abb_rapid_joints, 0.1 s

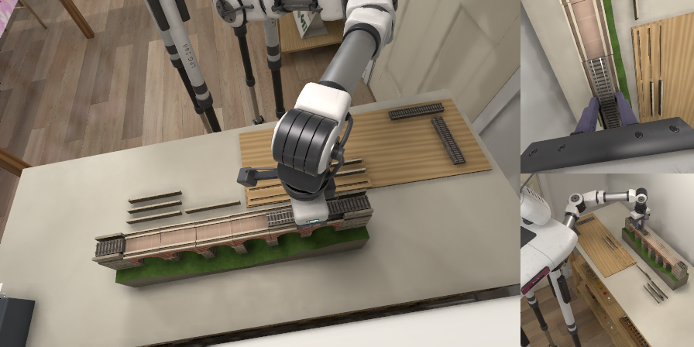R joints -24 108 88 83 73 94 54, 779 -183 163, 1 0 -100, -92 40 -1, 32. Torso joints 580. Base. Camera 932 -302 670, -46 16 -87, 52 85 -12
MoveAbsJ [-24.2,107.6,88.0,82.9,73.2,93.9,54.1], vmax, fine, tool0;
g_MoveTo 32.1;
Set_torso [580.1];
Set_base [0.0,0.0,0.0];

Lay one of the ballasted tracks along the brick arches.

g_MoveTo 40.1;
